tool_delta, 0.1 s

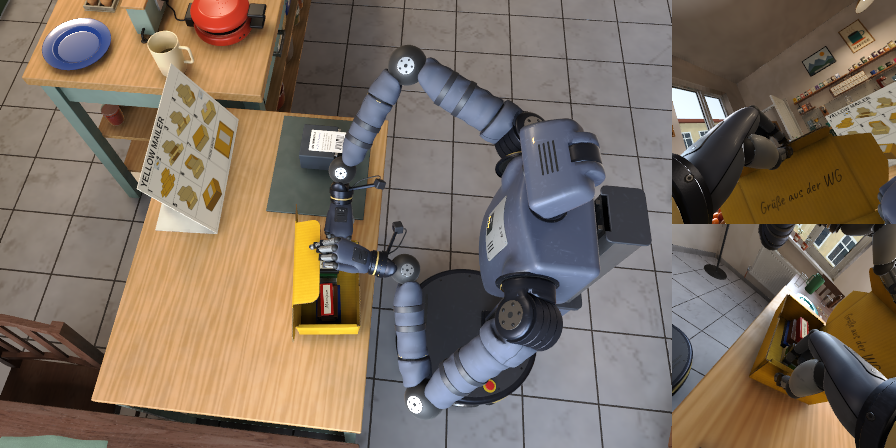R -8 1376 592, -1 99 -14, -7 -14 -99, 0, tips 15 38 123, 16 57 125, 6 45 63, -10 42 56, -22 42 51. L -79 1194 499, -85 48 21, 49 87 0, 0, tips 15 -42 124, 16 -54 126, 6 -45 63, -10 -43 56, -22 -42 51. Base. Camera 2304, -2 90 43, 100 3 0

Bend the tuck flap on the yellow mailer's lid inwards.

R500500500500500500500t503518493i503481492m500500500r500500500l501500500 L498504505499500501500t504475487i506530484m500500500r500501500l500500500 B500500500
